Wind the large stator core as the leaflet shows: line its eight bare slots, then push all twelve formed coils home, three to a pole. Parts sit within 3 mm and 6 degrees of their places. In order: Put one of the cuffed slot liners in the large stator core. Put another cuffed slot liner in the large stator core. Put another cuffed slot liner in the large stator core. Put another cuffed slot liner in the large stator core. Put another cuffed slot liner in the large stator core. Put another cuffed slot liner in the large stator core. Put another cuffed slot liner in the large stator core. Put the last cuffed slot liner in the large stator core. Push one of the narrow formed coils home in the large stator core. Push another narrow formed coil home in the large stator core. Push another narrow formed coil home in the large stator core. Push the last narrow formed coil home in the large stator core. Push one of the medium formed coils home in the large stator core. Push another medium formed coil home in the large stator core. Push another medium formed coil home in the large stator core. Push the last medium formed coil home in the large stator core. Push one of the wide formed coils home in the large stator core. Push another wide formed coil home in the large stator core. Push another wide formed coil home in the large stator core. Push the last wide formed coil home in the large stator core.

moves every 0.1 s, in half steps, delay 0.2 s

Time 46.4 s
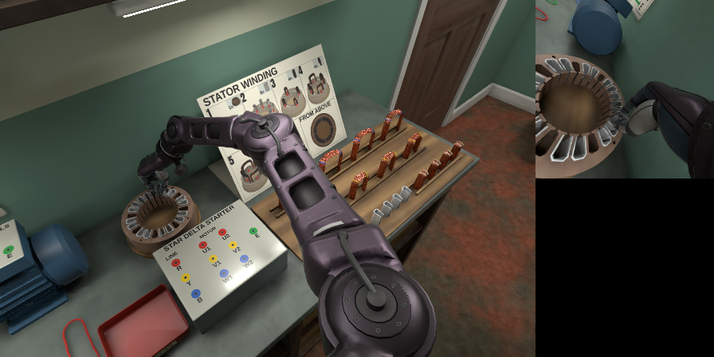C548 R422646380494600501400494495002t513528604i514548606m506537556r492535549l482534545e498583344

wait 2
Rt499503499i500497499
Rt500499500i500499500
Rt500498500i500502500
Rt500496500i500504500
Rt500492500i499511499m500500502r500500501l500500501
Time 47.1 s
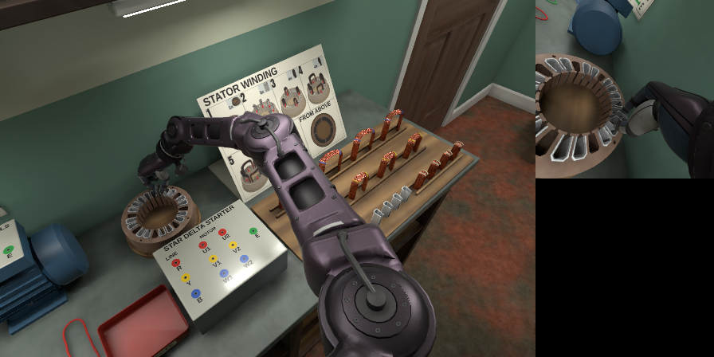C548 R422646380493600501400494495003t513527604i514548606m506537556r492535549l482534545e499583344

Rm500501503
Rt500498500i499506499r500500502
Rm500500502l500500501
Ri500499500m500500502r500500502l500500501
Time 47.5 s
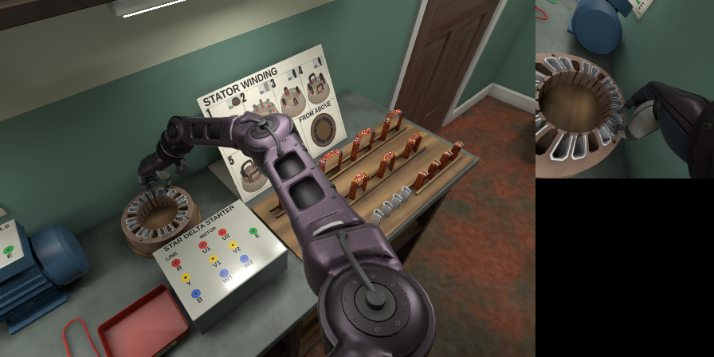C548 R423646380494600501400494495014t513521604i513557605m506537557r492535550l482534546e498584344

Rl500500501
Rm499500502r500500502l500500501
Rl500500501
Rr499500502l500500501
Rm500500501l500500501
Rl500500501
R502486497r500499501l500500501
R502464497m500499501
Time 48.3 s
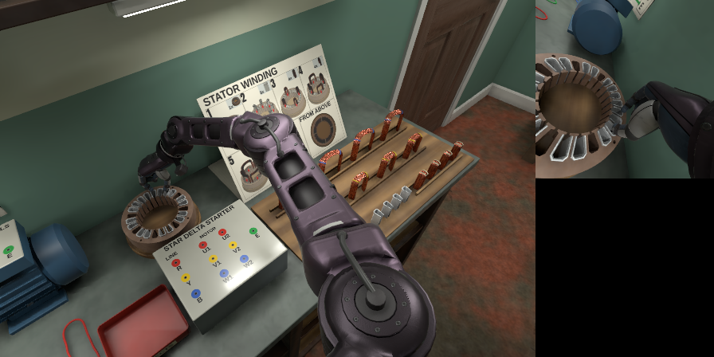C548 R422646380494600501400494495014t513521604i513558605m505537561r491535554l482534548e498584344

R516450489501498498500
R544450473500494496500e561456516
R566456460499490495500
R577464453499490495500
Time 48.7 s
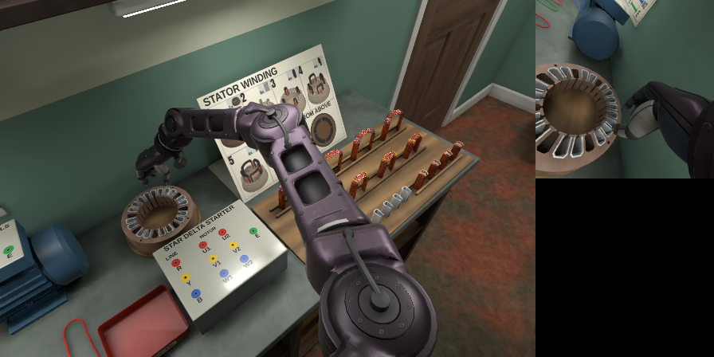C548 R423640380494600501400494495013t513521604i513558605m505536562r491534555l482534549e502580346

R580468452499490495500
R582470453498488492500
R583476459498486492500
R586486465498486496500
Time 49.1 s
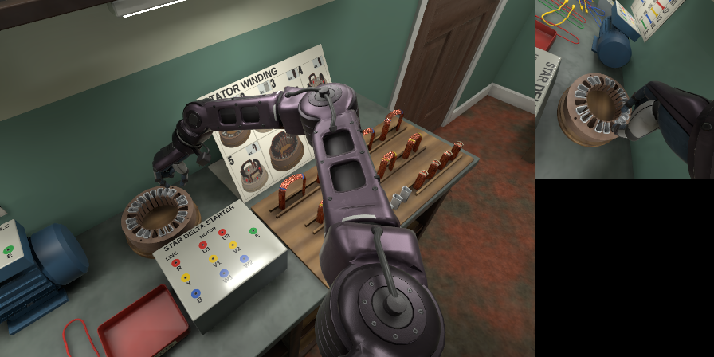C548 R441631370498600501401498487013t513521604i513558605m505536562r491534555l482534549e520573348

R590492470498484499500
R594496472498484499500
R595498473498484499500
R593500477500484500500
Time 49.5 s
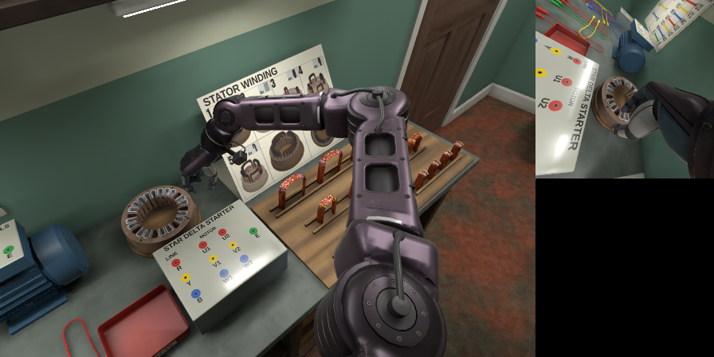C548 R459629363500600501403500476013t513521604i513558605m505536562r491534555l482534549e539573345

R592500479501484498500e574522463
R594500480499484497500
R595500478498482499500
R593498477498482499500e563520454
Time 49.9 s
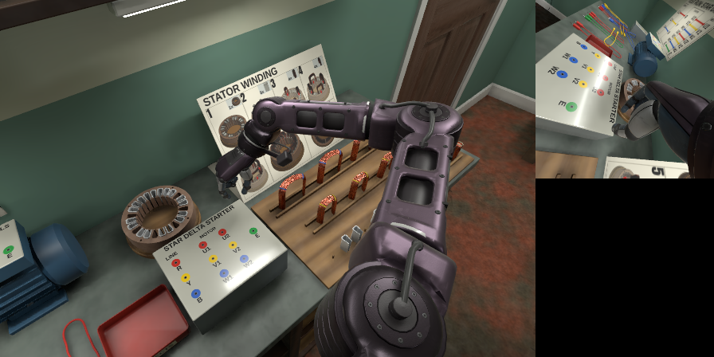C548 R479629359500600501406501466013t513521604i513558605m505536562r491534555l482534549e556576338

R592498476498484499500
R593498477498484499500e555502451
R596502476498484499500e553480450
R593506477499484497500e547464453
